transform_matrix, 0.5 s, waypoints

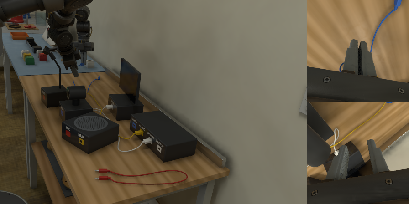R 435 97 207, 30 47 -83, -8 88 47, 33. L 488 564 111, 3 -20 -98, 91 -39 11, 3. Base. Camera 412 -1244 635, 26 89 -38, 96 -24 12
right matrix: -0.952 -0.081 0.296 0.435 0.072 0.879 0.472 0.097 -0.299 0.470 -0.831 0.207; gripper: 0.033
left matrix: 0.403 0.915 0.029 0.488 0.899 -0.390 -0.198 0.564 -0.170 0.106 -0.980 0.111; gripper: 0.003
base: 0.000 0.000 0.000

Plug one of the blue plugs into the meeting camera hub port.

right matrix: -0.951 -0.082 0.298 0.446 0.074 0.877 0.475 0.161 -0.300 0.474 -0.828 0.129
left matrix: 0.736 0.676 0.043 0.451 0.598 -0.619 -0.509 0.446 -0.317 0.400 -0.860 0.153; gripper: 0.000
